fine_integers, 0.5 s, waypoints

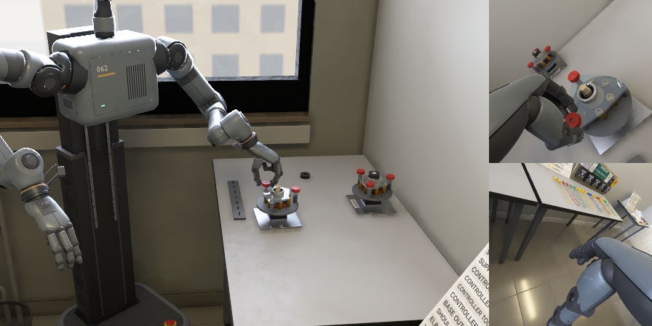R 443 -406 157, 0 0 -100, 100 0 0, 96, tips 17 -13 122, 29 106 123, 6 107 125, -18 107 121. L 459 302 114, 0 -1 -100, -69 -73 1, 25, tips 17 -24 124, 25 -66 125, 6 -66 125, -13 -40 67. Base. Camera 1541 -894 883, -64 65 -40, 71 71 1
44297,-40577,15741,-22205,-22210,13,9600,1684,-1274,12192,2906,10599,12349,560,10702,12461,-1797,10681,12107,45913,30223,11422,29111,-11602,-15,2540,1683,-2392,12389,2524,-6598,12480,560,-6566,12513,-1310,-4016,6673,0,0,0

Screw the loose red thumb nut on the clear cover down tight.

44260,-40543,15770,-22209,-22211,6,9600,1682,-1267,12195,2905,10593,12351,560,10697,12462,-1797,10676,12109,45866,30261,11447,29285,-11357,-66,557,1782,-3734,12130,2509,-5951,12315,560,-5886,12264,-1310,-4016,6374,-1,3,1
